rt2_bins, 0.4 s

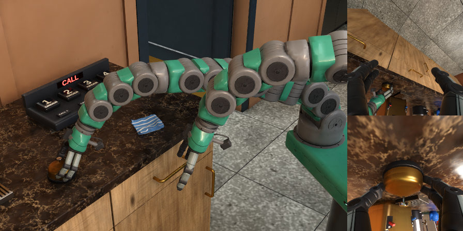R 984 -208 31, 57 1 -82, -1 100 0, 73, tips 0 -50 146, 12 43 147, -12 39 146. L 679 61 151, 35 -15 -93, 39 92 0, 112, tips 0 65 146, 12 -64 147, -12 -64 147. Camera 991 962 907, -26 -81 -53, -95 31 -1

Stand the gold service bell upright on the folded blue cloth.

0 91 123 128 128 155 126 136 128 128 128 128 128 128 128 128 128 128 128 128 128 128 128 28 128 128 128 128 128 128 128 128 128
